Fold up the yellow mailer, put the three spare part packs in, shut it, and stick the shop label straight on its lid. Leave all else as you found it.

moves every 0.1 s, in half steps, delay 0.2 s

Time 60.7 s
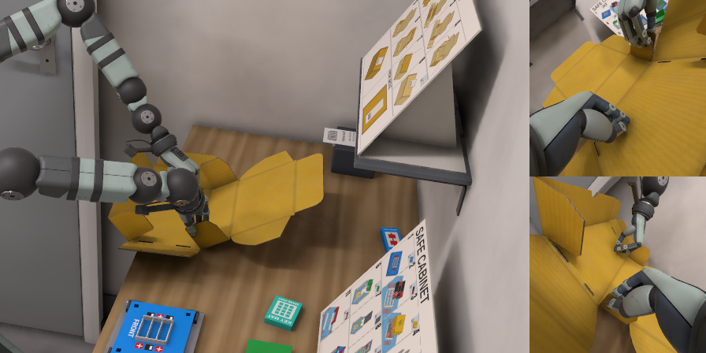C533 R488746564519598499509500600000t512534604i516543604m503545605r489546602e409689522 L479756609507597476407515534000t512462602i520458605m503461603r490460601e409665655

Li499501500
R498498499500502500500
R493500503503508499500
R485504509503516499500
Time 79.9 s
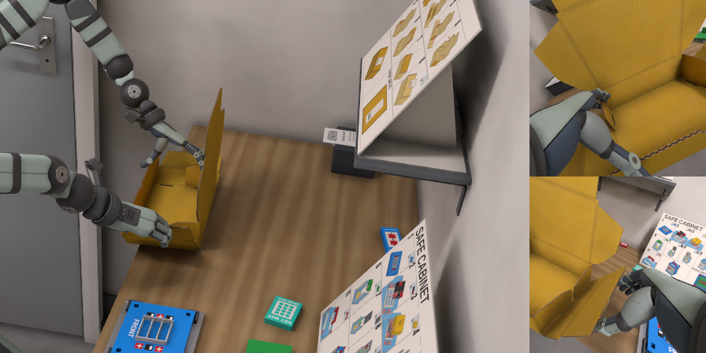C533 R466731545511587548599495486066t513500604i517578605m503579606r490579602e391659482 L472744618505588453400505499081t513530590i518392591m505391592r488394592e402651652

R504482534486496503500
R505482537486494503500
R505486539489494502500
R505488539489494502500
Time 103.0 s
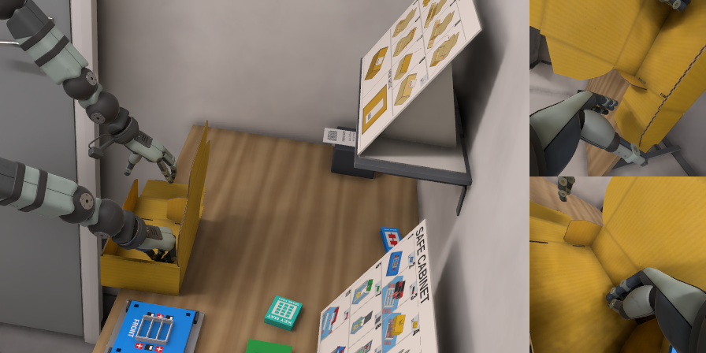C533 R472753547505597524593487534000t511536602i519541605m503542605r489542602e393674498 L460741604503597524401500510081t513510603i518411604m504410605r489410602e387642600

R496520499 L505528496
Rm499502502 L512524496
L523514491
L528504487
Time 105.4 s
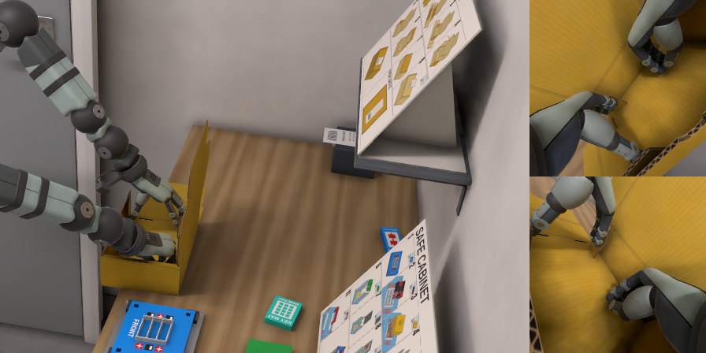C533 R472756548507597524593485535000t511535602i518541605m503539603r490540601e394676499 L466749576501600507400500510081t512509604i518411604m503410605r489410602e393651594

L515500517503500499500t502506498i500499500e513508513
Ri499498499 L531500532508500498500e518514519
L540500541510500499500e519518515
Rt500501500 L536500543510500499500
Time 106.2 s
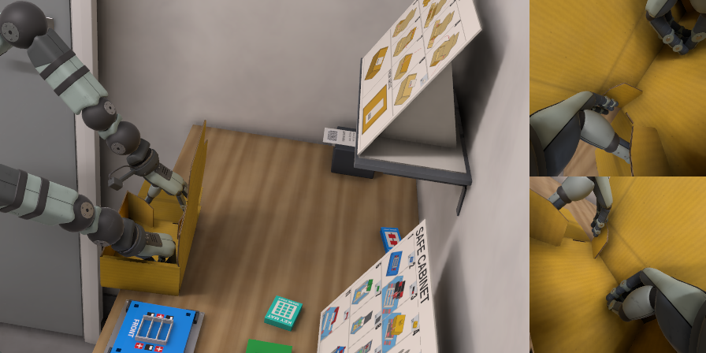C533 R472756548507597524593485535000t512534602i518541605m503539603r490539600e394676499 L473748588502599517401500510081t514513602i517413605m503410605r489410602e396652598

L497492527i500498500
L499498509503500499500
hold
Rm499504503
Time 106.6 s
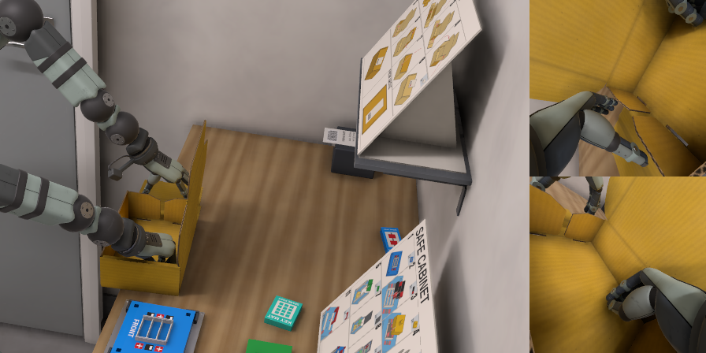C533 R472756548507597524593485535000t512534602i518541605m503539603r490540600e394676499 L472746596503597524401500510081t513511603i518411604m503410605r489410602e395651599

hold
hold
hold
L499502497
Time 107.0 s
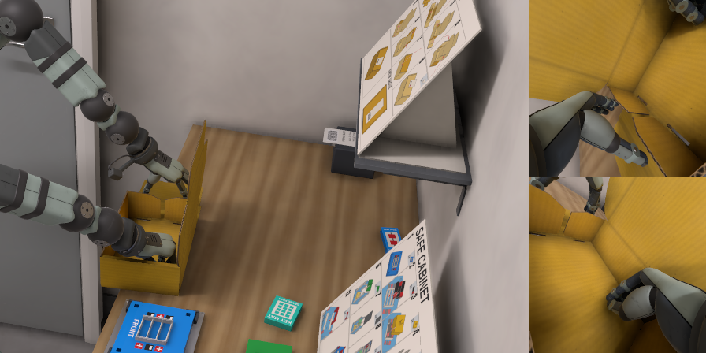C533 R472756548507597524593485535000t512534602i518541605m503539603r490540600e394676499 L472746596503597524400500510081t513511603i518413605m503410605r489410602e395651599

Rt500501500
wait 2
L484492525491496492500t500492502i500503501m500504500r500505500
L465486549480490482500t500489502i500507501m500507500r500508500
L456486560475488479500t500486501i500510500m500510500r500511500
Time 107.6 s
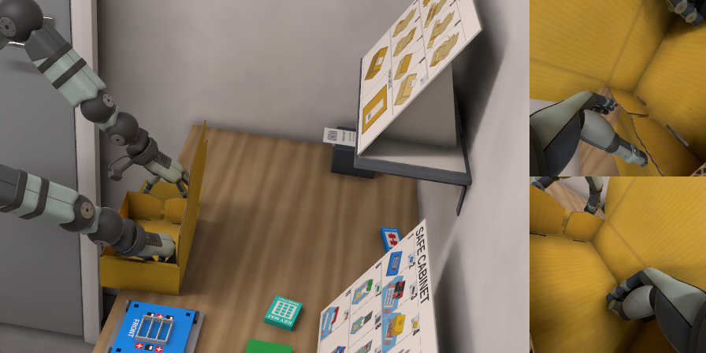C533 R472756548507597524593485535000t512534602i518541605m503539603r490539600e394676499 L470746597505597522400503509081t513510603i518413605m503411605r490411602e394649600

L456492560477490480500t500488500i500509500m500511500r500511500
L459498559477490480500t500491500m500511500r500511500
L461506560477488477500t500492500i500504499m500511500r500511500
L464516558477488477500i500507500m500511500r500506500
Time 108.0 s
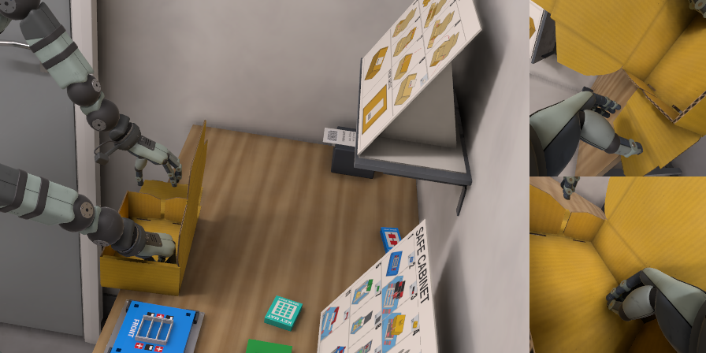C533 R472756548507597524593485535000t512534602i518541605m503539603r490540600e394676499 L462744608518598507402518500060t513495605i517424606m503422605r490422602e391642614

L468526556477490480500i500509500m500505500r500505500
L476538551477490480500t500497500i500503500m500504500r500504500
L485548545475488479500i500503500m500502500
L493556536475488479500t500498499
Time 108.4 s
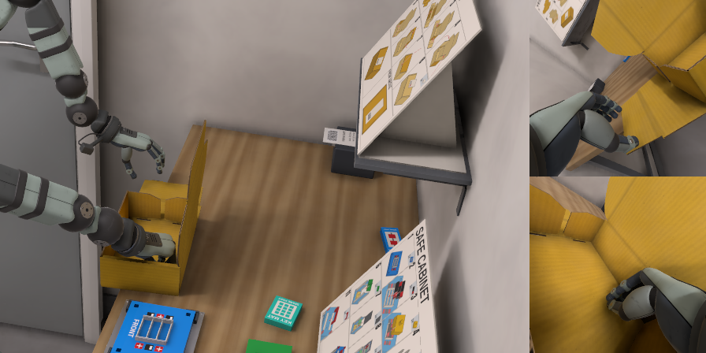C533 R472756548507597524593485535000t512534602i518541605m503539603r490540600e394676499 L455748620534594492406532487045t513489605i517432606m503432605r490431602e394647631

L502554530480488480500t500491498i500507499m500504499
Rt501500499 L512532518489492488500t500499500i500502500m500501500
L522510503
L528498494i500498500
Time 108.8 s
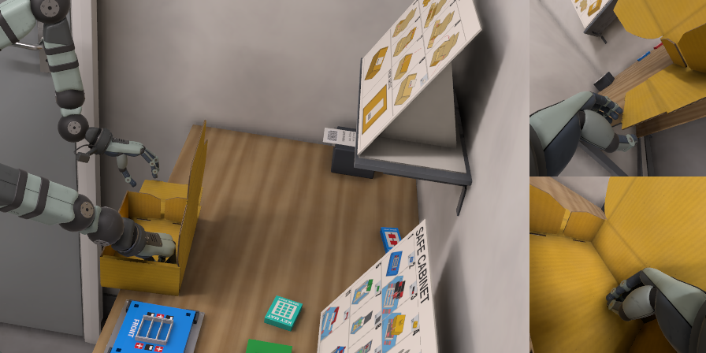C533 R472756548507597524593485534000t512534602i518541605m503538603r490539600e394676499 L456759628548586482414543473035t513483604i517436605m503436605r490434602e401662642

L528498494m500499500
Rt500501500 L528498497t500501500
L527494496498500499500
L516468494496500499500
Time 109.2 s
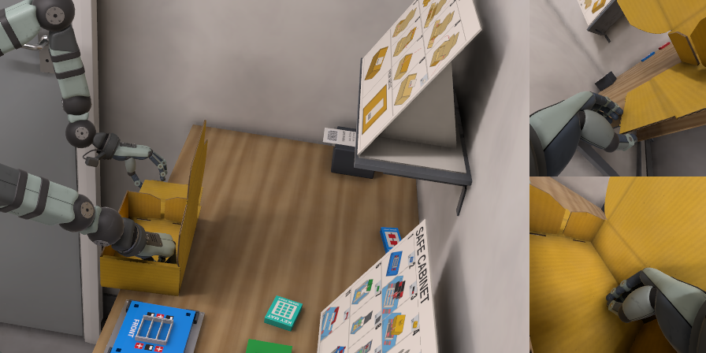C533 R472756548507597524593485535000t512534602i518541605m503539603r490539600e394676499 L461759628549585481414543473039t513487605i517435605m503435605r490434602e401663642

L505438492492502502500t500501500i500498500m500498500r500498500
L503420485487502508500t501502500i500497500m500497500r500497500
R492518497 L505414477486504515500m500498500r500498500
L505428470490508519500t502503500i500495500m500496500r500496500
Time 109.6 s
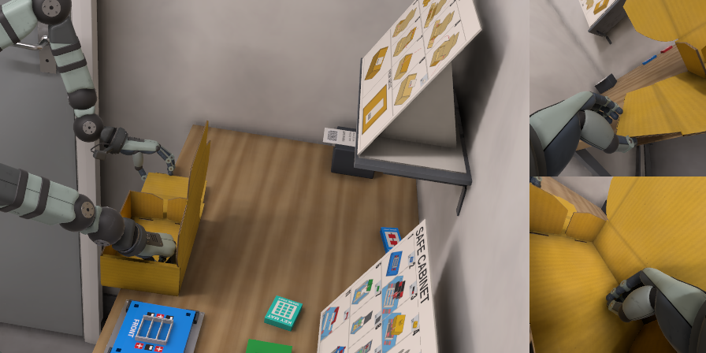C533 R472756548507597524593485535000t512534602i518541605m503539603r490540600e394676499 L464750627548585477413541472044t511490605i517433605m503434605r490433602e395654644

L508446467494512520500t502504500m500496500r500496500
Rt501501500m500502502 L508456467495512518500m500496500
L506460466495512518500
L504462457499516516500t502503500i500496500m500495500r500496500
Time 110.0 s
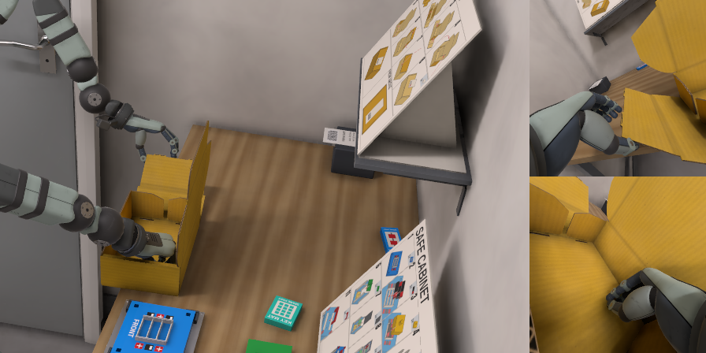C533 R472756548507597524593485535000t512534602i518541605m503539603r490540600e394676499 L465736620534588468407527475054t512495604i518428605m503429605r490429602e387643642

L504468450503518517500t502503500m500496500
L505470448505518515500
L505472446505520515500t502502500i500498500m500498500r500497500
L503480445506522513500t502503500i500497500m500497500r500496500
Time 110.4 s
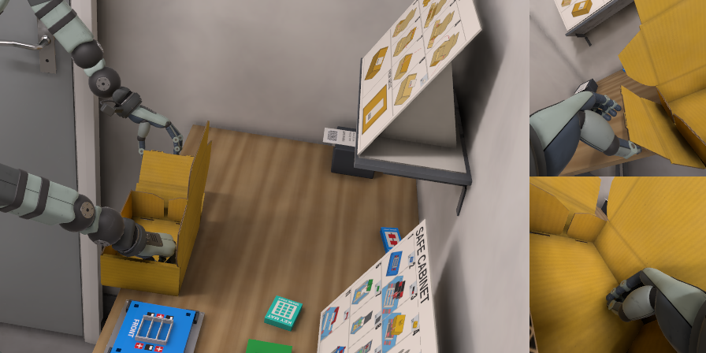C533 R472756548507597524593485535000t512534602i518541605m503539603r490540600e394676499 L466729611518592465402514486062t512499604i518425605m503425605r490425602e384639636

L501488443507522512500
L502490442507522512500
Rt501502500m500502502 L502490446506522509500
L499494466504514505500t502500500
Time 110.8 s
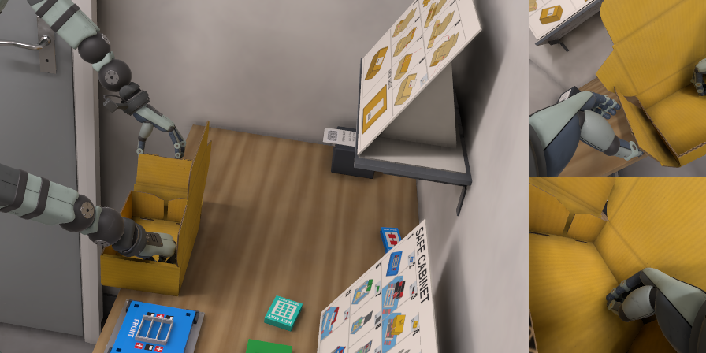C533 R472756548507597524593485535000t512534602i518541605m503539603r490540600e394676499 L466725597502595468400504505068t513502604i518422605m503422605r489421602e385638629

Lt500498500
Lt499498500
L500500500t498498500
hold
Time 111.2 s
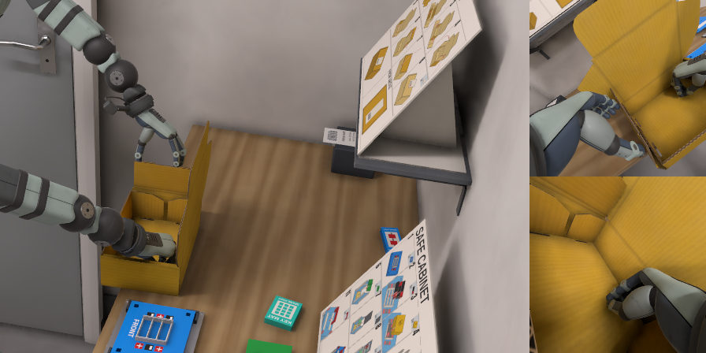C533 R472756548507597524593485535000t512534603i518541605m503539603r490540600e394676499 L466724593498595469401501511067t514501604i517421605m503422605r489421602e386638627

L499500497498504499500t499501500i501499500m500498500r500499500
L497506493498522492500i501497500r500498500
L496510488497540483500m500498500
L498512484493546481500
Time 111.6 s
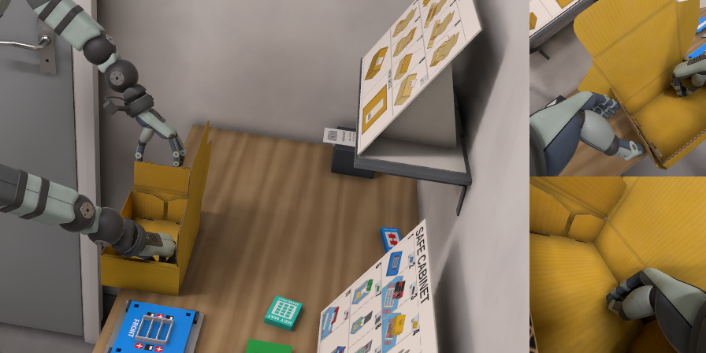C533 R472756548507597524593485535000t512534603i518541605m503539603r490540600e394676499 L466724593498595469401503515067t513501604i517421605m503421605r489420602e387639629

L499514483493550478500t500501500i501498500m500499500r500499500
L499520483496552476500m500498500r500499500
Rm500501502 L500526481499552476500t500501500
L502528479500554474500
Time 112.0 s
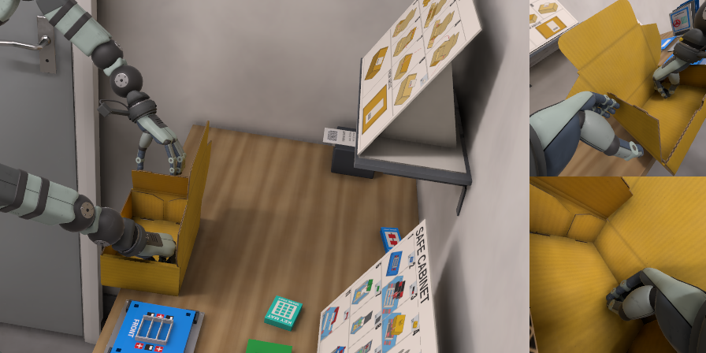C533 R472756548507597524593485535000t512534603i518541605m503539603r490540600e394676499 L466727590501594466414518548071t512502604i517418605m503420605r489419602e392647636

Rt500501499 L502528479500554474500t500499500i501502500m500501500r500501500
L503532485500550474500t500499500
L503534488502546475500i501503500
L505536489504544476500
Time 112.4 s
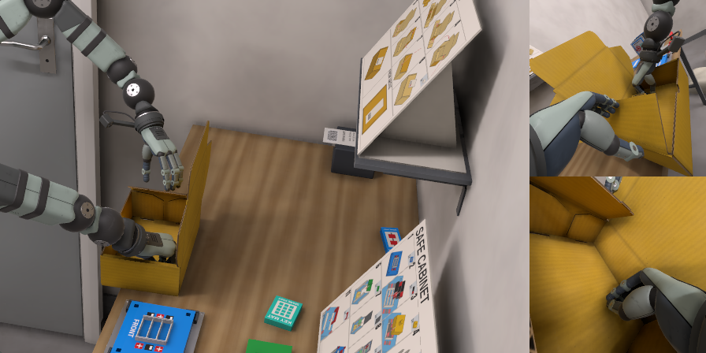C533 R472756548507597524593485535000t512534602i518541605m504539603r490539600e394676499 L466733586506594465445532577072t512502604i518417605m503419605r489419602e400658638

L503536488505544477500t500497500i500503500m500502500r500502500
L502536489516546475500m501501500r500503500
L502536494529546471500t500491501i499505501m501503500r500506500
L498536496535534473500t501481500i499511501m501507500r500506500
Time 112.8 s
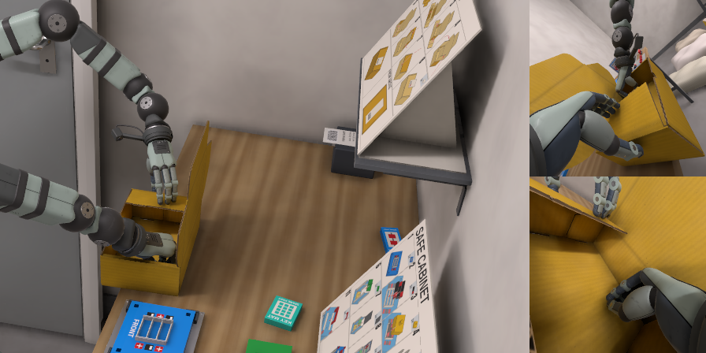C533 R473756548507597524593485534000t512534602i518541605m504539603r490539600e394676499 L468742584512594468486534593067t513500604i518420605m503420605r489421602e406670635

L496532499539520478500t501479499i500513501m500508500r500505500
L495526504546510480500i500511500
L494524506548502481500t500490499m500502500
L495516504531500489500t501487498i501513499m500507500r500504500
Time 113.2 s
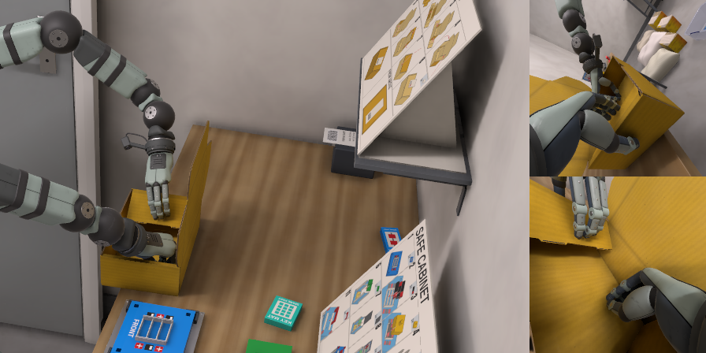C533 R472756548507597524593485534000t512534602i518541605m504539603r490539600e394676499 L468748585524596489507510599049t513488605i517426606m503426605r490426602e406665622

Lt502486497i501514498m500509499r500508500
Lt502484497i501513498m500509499r500510500
L499502502500498500500t503484496i500511498m500508499r500510500
Lt502490498i500507499m500504500r500508500
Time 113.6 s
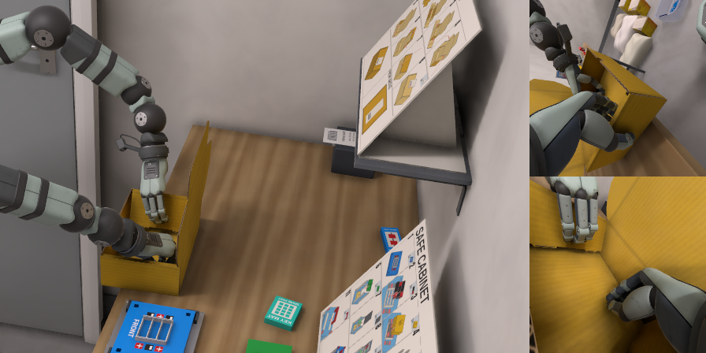C533 R472756548507597524593485535000t512534602i518541605m504539603r490540601e394676499 L468750586530595506508491599033t512481604i517436605m503434605r490432602e405661615

Lt502495500i500503500
Lt502499500i500501500m500499500
L497500493500500500500
L498504496508500498500t503497500
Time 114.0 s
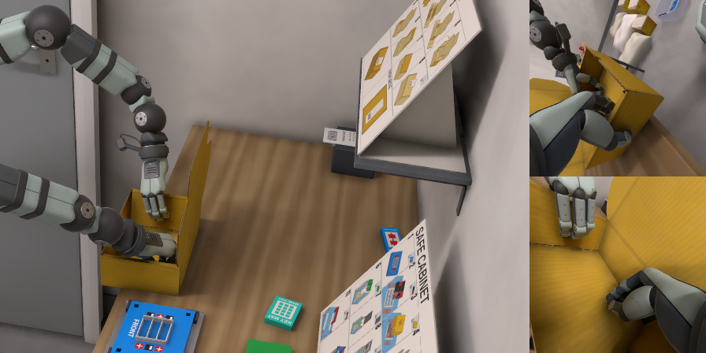C533 R472756548507597524593485535000t512534602i518541605m504539603r490539601e394676499 L468750587531595507508490599027t511479604i518439605m503439604r490441602e404661615

L498510499515500495500t503493499
L497508501t503488497i500505499m500502500
L498504503t502486497i500506499
Rt500502500 L499504504497500501500t502485496i500508499m500504500
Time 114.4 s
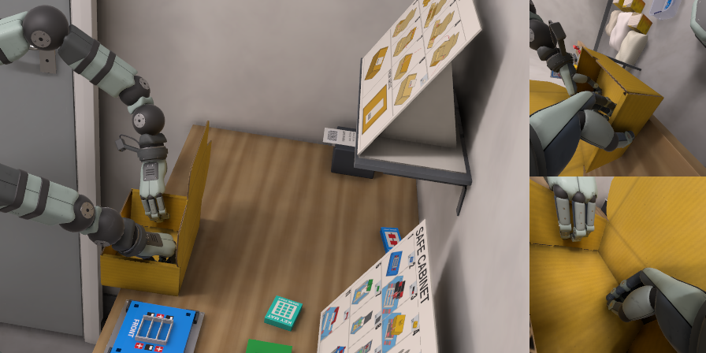C533 R472756548507597524593485535000t512534602i518541605m504539603r490540601e394676499 L467751587533593513509483598029t513480604i517439605m503438604r490441602e404660611

L498502503494500501500i500508499m500504500r500503500
L499502502494498501500t502488497i500509498
L501502503494498501500i500511498m500504499
L499502504494498501500r500502500
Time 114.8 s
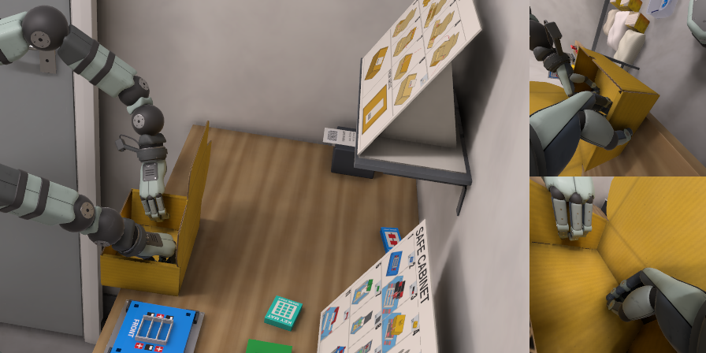C533 R472756548507597524593485535000t512534602i518541605m504539603r490540601e394676499 L467751588533594511509485598023t512476603i517440605m503441605r490443602e404661612

L500502507494498501500t502488497m500504499
hold
Lt503488497i499511497m500504499r500502499
hold
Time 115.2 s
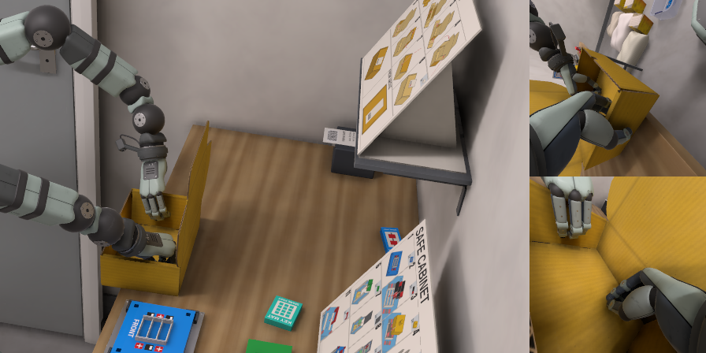C533 R472756548507597524593485535000t512534603i518541605m504539603r490540601e394676499 L468751588533594508509489599021t512474603i518441605m503442605r489444602e405661615

hold
L501502503493498503500t503481493i500516496m500507498r500503499
L499502504488498504500t504476490i500518494m501508497
L501502506486498503500t504475490i500519494m501509497
L501502506486498503500
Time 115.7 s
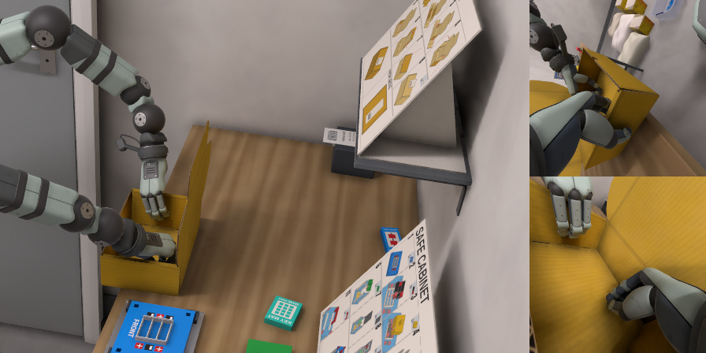C533 R472756548507597524593485535000t512534603i518541605m504539603r490540601e394676499 L468751588532595505509492599019t512474603i517442605m503442605r489445602e405662617

L499500504486498503500m500509497r501504499
L499500502485498505500i499518494m500509497
L498498499485500505500m500508497r501504499
L498498496483500503500t504481492m500505499r500502500
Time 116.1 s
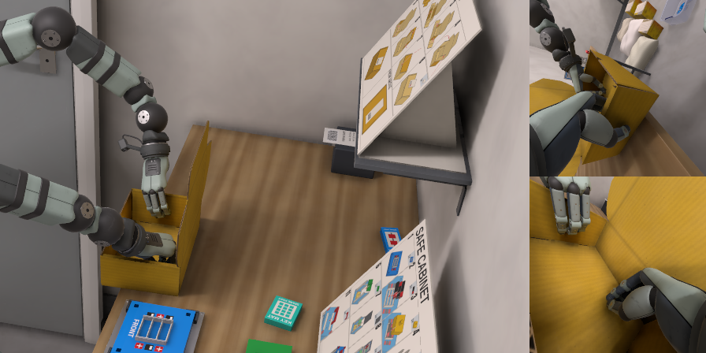C533 R472756548507597524593485535000t512534603i518541605m504539603r490539600e394676499 L468752590530595496509501600010t512469602i517447604m504446604r490446601e406665623

L501498496484498502500i500512496
L501498496486498503500t505480492m500504499
Lt505480491i501513495m500505498r500502499
L499498494494500501500m500506498r500503499
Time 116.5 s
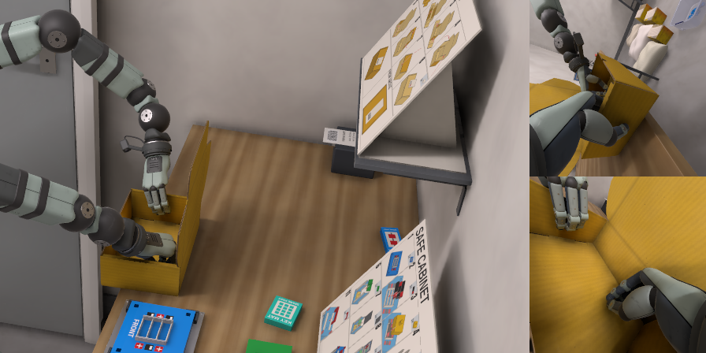C533 R472756548507597524593485534000t512534603i518541605m504539603r490539600e394676499 L468752590528595486509512599004t512467602i516451604m504449604r490448601e407669628

L500498493
hold
Rm500502502 L500500493500498500500t504483493i499511496m500505498
L502502494503498492500t503488495i499509496m500504498r500502499
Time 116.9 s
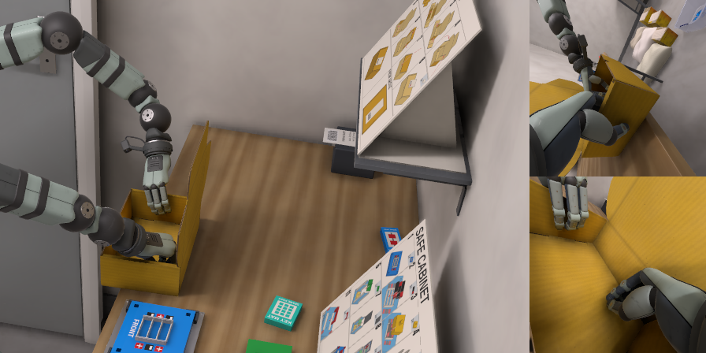C533 R472756548507597524593485534000t512534603i518541605m504539603r490539600e394676499 L468752590528595483509514599004t513467602i518451604m504449604r490448601e407670629

L503506492504498486500t503491497i499507497m500503498
L505510492507498483500t503493498i499506498r500501500
L509512494508496484500t502494498i499504498m500501499
L509514494508496484500t501494499i499503499
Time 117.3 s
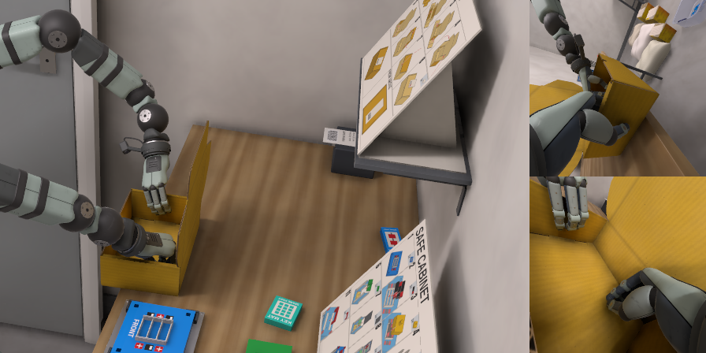C533 R472756548507597524593485534000t512534603i518541605m504539603r490540601e394676499 L468752590535593486510511599005t513468602i518451604m503450604r490448601e407667626

L510514495508498484500t500494498i499502499
L510514495508498484500
L508512496507498483500t500493498i500502500m500501500
L505510496
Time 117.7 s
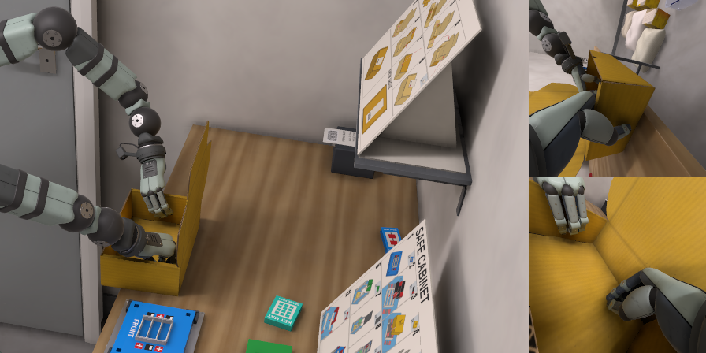C533 R472756548507597524593485534000t512534603i518541605m504539603r490540601e394676499 L470754589546589493510503599006t514469603i517451604m503450603r490449601e406665621

L504512498502498497500t499494499
L504516498
L501518498m500501500
L501522498t499493498
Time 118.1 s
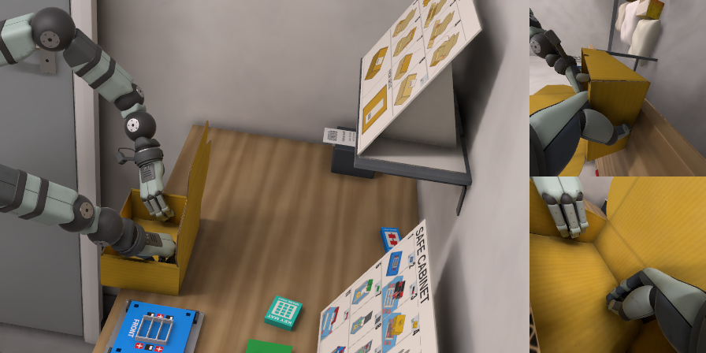C533 R472756548507597524593485534000t512534603i518541605m504539603r490540601e394676499 L470755589551586495510500600006t514469604i517451604m503450603r490449601e406664619

L503524499t499492498m500502500
L503526499t500491497i500503499m500500501
L503528499
L502528501
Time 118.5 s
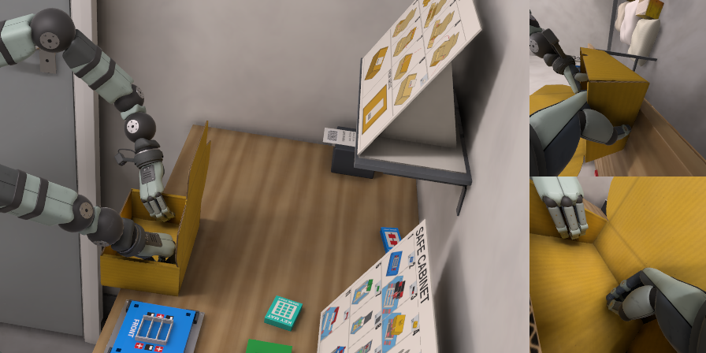C533 R472756547507597524593485534000t512534603i518541605m504540604r490540601e394676499 L470755589551586495509500600006t513470604i517452604m503451603r490449601e406665619

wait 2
L503524499t501495499i500501500
L503520499t501500500i500501500
L503516499t500501500i500499500m500499500r500499500
Rm500501501 L502514501
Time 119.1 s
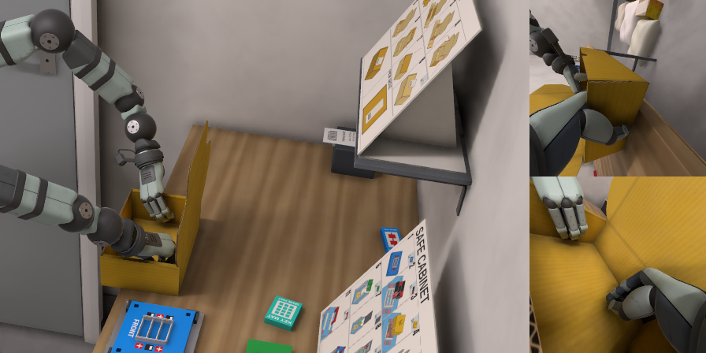C533 R472756547507597524593485534000t512534603i518541605m504540604r490540601e394676499 L470755589550586496509500600007t512471604i517452604m503450604r490449601e406665619

L502510501t500500499i500498500m500498500r500498500
L502506501t500501500i500498500m500498500r500498500
L502502501t500505500i500495500m500495500r500495500
Rt501502499 L502496501498498499500t500510500i500491501m500491501r500492501
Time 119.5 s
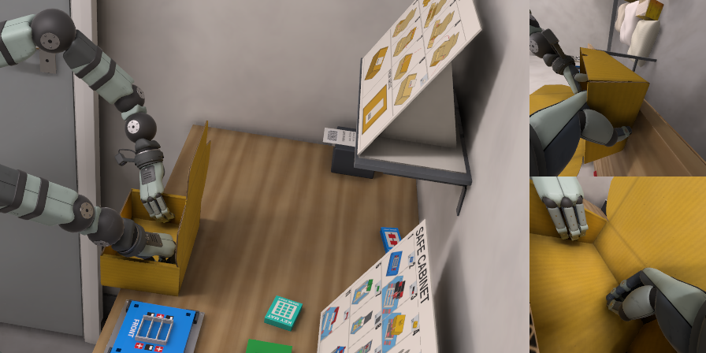C533 R472756548507597524593485535000t512534603i518541605m504539603r490540601e394676499 L470755589550586495510500600011t512473604i517450604m503449604r490447601e406665619

L499480502497496505500i500491501
L499460502495496511500t500506500
L497448501494496513500
L494448501493496514500i500498500
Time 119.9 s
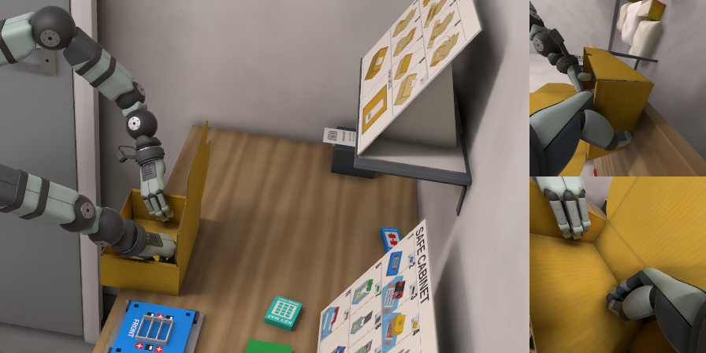C533 R472756548507597524593485535000t512534602i518541605m504539603r490539600e394676499 L470751589547588495508502600028t512481604i517441605m503440605r490440602e405662621

L496450502495496516500
L496450502495496516500
L494450501493496517500
L496454502493494517500t500502500i500498500m500497500r500497500
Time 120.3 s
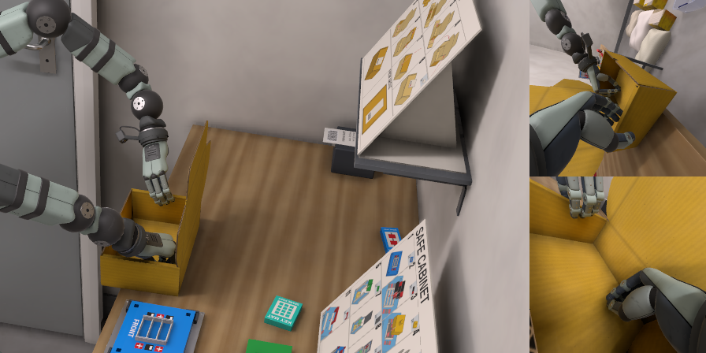C533 R472756548507597524593485535000t512534602i518541605m504539603r490540600e394676499 L469740590537593492504507600030t512482604i517440605m503440605r490439602e402657624

L499472509492484516500t500505500i500495500m500494500r500495500
L502488518490474515500m500495500
L501496520492470516500
L501496520492468516500
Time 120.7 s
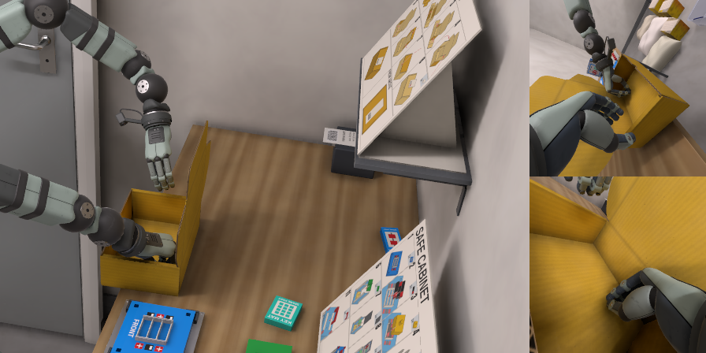C533 R472756548507597524593485535000t512534602i518541605m504539603r490540600e394676499 L468733592526596489491513599038t512486604i517436605m503435605r490435602e400655629

L501496520492468516500
L504496519490468515500
L504496519490468515500
L505496518492470516500
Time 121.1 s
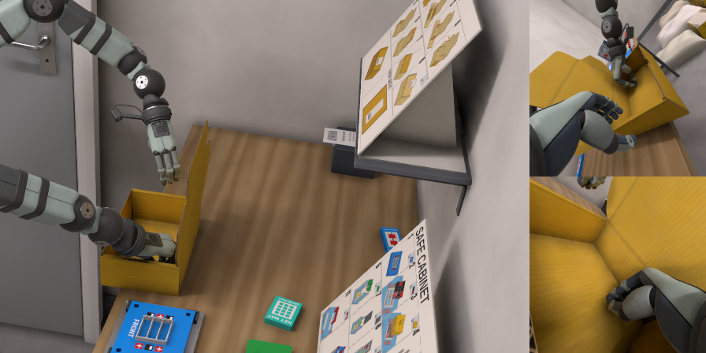C533 R472756548507597524593485535000t512534602i518541605m504539603r490540600e394676499 L469732597517598488466518592040t512487604i517435605m503435605r490434602e398653632

L505496518492470516500
L506496516492470516500
L507496514492468516500
L507496514492468516500
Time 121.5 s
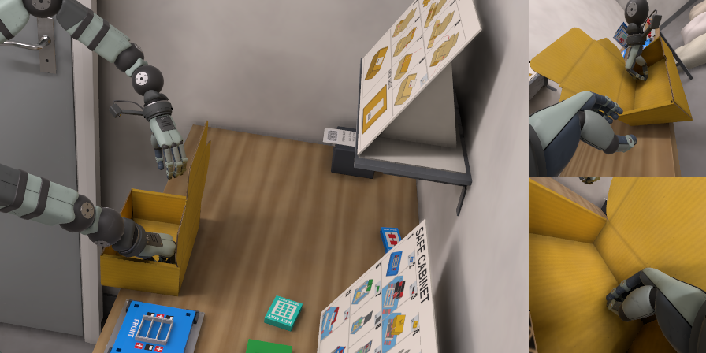C533 R472756548507597524593485535000t512534602i518541605m504539603r490540600e394676499 L470732601508598484443518580040t512487604i517435605m503435605r490434602e397652635

L510496514490470515500
L511496512490470515500
L511496512492468516500
L512496510492468516500
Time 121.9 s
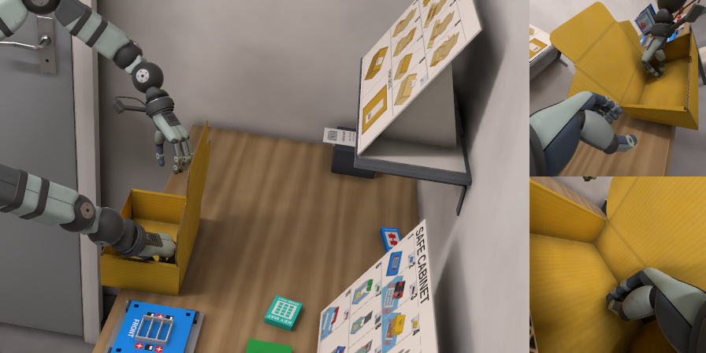C533 R472756548507597524593485535000t512534602i518541605m504539603r490539600e394676499 L472731604500597476422515561040t512487604i517435605m503435605r490434602e396651637

L514496507492468516500
L516496505492470516500
L516496505490470515500
L518498505490468515500
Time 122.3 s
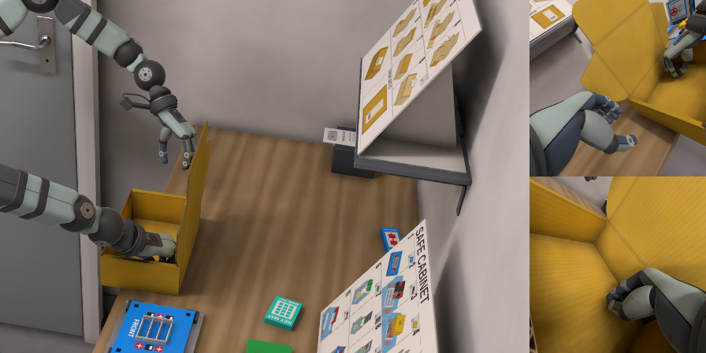C533 R472756548507597524593485535000t512534602i518541605m504539603r490540600e394676499 L475730606495595470410509542040t512487604i517435605m503435605r490434602e395651638

L521498502492468516500
L520498499492470516500
L520498499493470514500
L521498497492468516500
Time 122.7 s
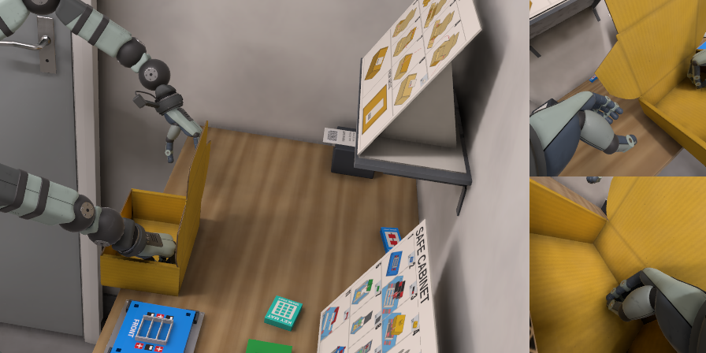C533 R472756548507597524593485535000t512534602i518541605m504539603r490540600e394676499 L479729606492592461402500519040t512487604i517435605m503435605r490434602e396652637

L522498495492468516500
L522498493493470514500
L512500493495482508500
hold
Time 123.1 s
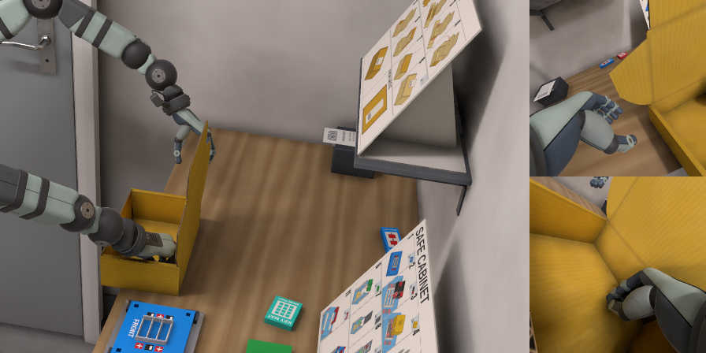C533 R472756548507597524593485535000t512534602i518541605m504539603r490540600e394676499 L484729605491588454401488496040t512487604i517435605m503435605r490434602e398654635

hold
hold
L509500497497488508500
L520500492493474514500
L524500489492468516500
